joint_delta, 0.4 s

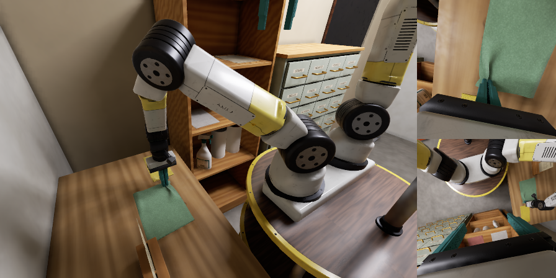R joints -39 1 6 79 -7 106 43, 355 30 1359, 0 0 -100, 0 100 0, 110. L joints 61 45 30 113 -57 33 10, 458 440 764, 0 0 -100, 0 100 0, 3. Camera -147 581 1363, 73 -44 -53, -51 -86 1

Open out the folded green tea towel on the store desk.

R500499500501500500500500 L526475527493539529459497
